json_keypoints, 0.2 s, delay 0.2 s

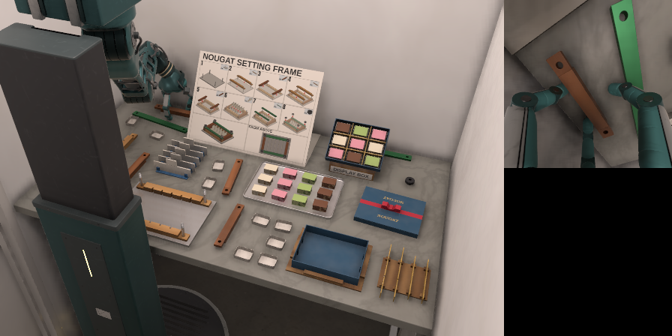R 557 145 16, 0 0 -100, -51 86 0, 71, tips 0 -43 153, 38 22 153, -38 22 153. Base. Camera -795 -687 1012, 72 28 -63, 36 -93 0
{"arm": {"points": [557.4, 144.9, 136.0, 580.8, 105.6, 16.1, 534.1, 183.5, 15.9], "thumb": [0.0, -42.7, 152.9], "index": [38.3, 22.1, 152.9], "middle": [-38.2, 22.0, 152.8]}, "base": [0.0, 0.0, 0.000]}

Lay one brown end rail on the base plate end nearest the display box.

{"arm": {"points": [557.4, 144.9, 135.5, 567.7, 127.4, 15.6, 547.2, 161.6, 15.4], "thumb": [0.0, -16.5, 145.4], "index": [9.2, 5.4, 142.5], "middle": [-9.0, 5.2, 142.4]}}
